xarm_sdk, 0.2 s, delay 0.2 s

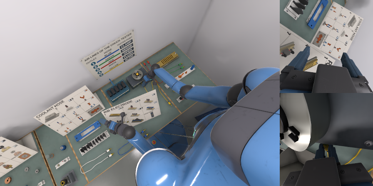R 565 -67 48, 2 51 -86, -1 -86 -51, 14. L 415 351 256, 69 44 -57, 48 31 82, 94. Base. Camera 179 189 1157, 29 -15 -94, -58 -81 -5
right.set_servo_cartesian([564.9, -66.6, 47.7, -149.3, -0.8, -1.1])
right.set_gripper_position(130)
left.set_servo_cartesian([414.8, 350.9, 255.7, 125.0, 0.1, 122.5])
left.set_gripper_position(850)
base.move(0.0, 0.0, 0.0)

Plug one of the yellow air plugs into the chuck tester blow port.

right.set_servo_cartesian([573.9, -66.0, 46.4, -149.8, -1.4, -1.6])
right.set_gripper_position(0)
left.set_servo_cartesian([415.2, 350.9, 255.5, 125.0, 0.1, 122.5])
base.move(-0.2, 0.0, 0.0)
